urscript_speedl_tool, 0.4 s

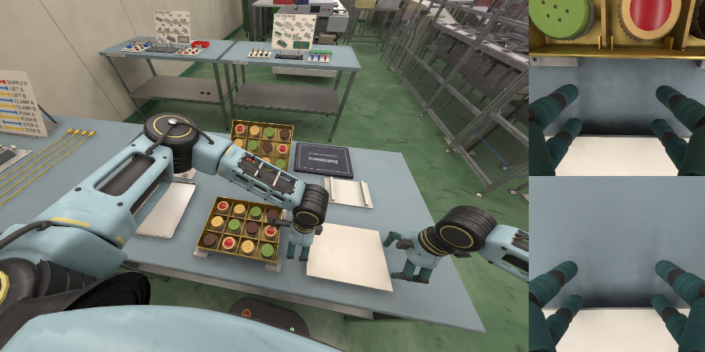R 383 544 140, 0 100 0, -17 0 -98, 70, tips 19 -43 131, 19 43 131, -19 43 131, -19 -43 131. L 96 545 191, 0 100 0, 17 1 99, 70, tips 18 43 131, 19 -43 131, -19 -43 131, -19 43 131. Base. Head 15 50. Camera 1428, 0 77 64, 100 0 0

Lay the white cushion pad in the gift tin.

speedl(in_tool([-0.022, 0.001, -0.051, 0.00, 0.00, 0.00]), a=5) # right
rq_move(97) # right
set_thumb([0.000, 0.000, 0.000]) # right
set_index([0.000, 0.000, 0.000]) # right
set_middle([0.000, 0.000, 0.000]) # right
set_ring([0.000, 0.000, 0.000]) # right
speedl(in_tool([-0.017, -0.001, -0.052, 0.00, 0.00, 0.00]), a=5) # left
rq_move(94) # left
set_thumb([0.000, 0.000, 0.000]) # left
set_index([0.000, 0.000, 0.000]) # left
set_middle([0.000, 0.000, 0.000]) # left
set_ring([0.000, 0.000, 0.000]) # left
set_base([0.000, 0.000, 0.000])
set_head([0.00, 0.00])
